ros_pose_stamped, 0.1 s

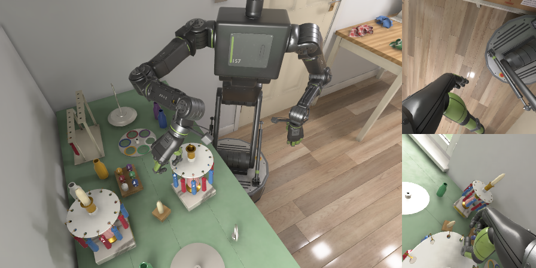R 585 -236 981, -5 -2 -100, 72 -70 -2, 12, tips 17 28 107, 17 66 108, 7 43 74, -10 40 66, -22 39 60. L 85 268 698, -78 7 -62, -62 -19 76, 96, tips 15 12 123, 21 -106 124, 4 -106 125, -13 -107 122, -28 -104 102. Base. Camera 1026 -65 1630, -68 -10 -73, -13 99 -1
right_pose: {position: {x: 0.5845, y: -0.2359, z: 0.9808}, orientation: {x: 0.921, y: 0.389, z: -0.025, w: 0.000}}
right_gripper: {position: 0.0116}
right_thumb: {thumb_x: 0.0170, thumb_y: 0.0280, thumb_z: 0.1068}
right_index: {index_x: 0.0174, index_y: 0.0658, index_z: 0.1078}
right_middle: {middle_x: 0.0067, middle_y: 0.0433, middle_z: 0.0737}
right_ring: {ring_x: -0.0101, ring_y: 0.0399, ring_z: 0.0659}
right_little: {little_x: -0.0217, little_y: 0.0387, little_z: 0.0598}
left_pose: {position: {x: 0.0850, y: 0.2684, z: 0.6979}, orientation: {x: 0.687, y: -0.583, z: -0.354, w: 0.252}}
left_gripper: {position: 0.0960}
left_thumb: {thumb_x: 0.0151, thumb_y: 0.0120, thumb_z: 0.1231}
left_index: {index_x: 0.0211, index_y: -0.1057, index_z: 0.1242}
left_middle: {middle_x: 0.0040, middle_y: -0.1062, middle_z: 0.1253}
left_ring: {ring_x: -0.0125, ring_y: -0.1069, ring_z: 0.1215}
left_little: {little_x: -0.0281, little_y: -0.1044, little_z: 0.1022}
base: {forward: 0.0000, left: 0.0000, turn_left: 0.000}

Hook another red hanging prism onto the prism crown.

right_pose: {position: {x: 0.5824, y: -0.2724, z: 0.9864}, orientation: {x: 0.925, y: 0.380, z: -0.024, w: -0.008}}
right_gripper: {position: 0.0121}
right_thumb: {thumb_x: 0.0170, thumb_y: 0.0279, thumb_z: 0.1068}
right_index: {index_x: 0.0171, index_y: 0.0659, index_z: 0.1081}
right_middle: {middle_x: 0.0066, middle_y: 0.0436, middle_z: 0.0730}
right_ring: {ring_x: -0.0102, ring_y: 0.0398, ring_z: 0.0658}
right_little: {little_x: -0.0214, little_y: 0.0386, little_z: 0.0598}
left_pose: {position: {x: 0.0847, y: 0.2681, z: 0.6980}, orientation: {x: 0.687, y: -0.583, z: -0.354, w: 0.251}}
base: {forward: 0.0000, left: 0.0000, turn_left: 0.001}
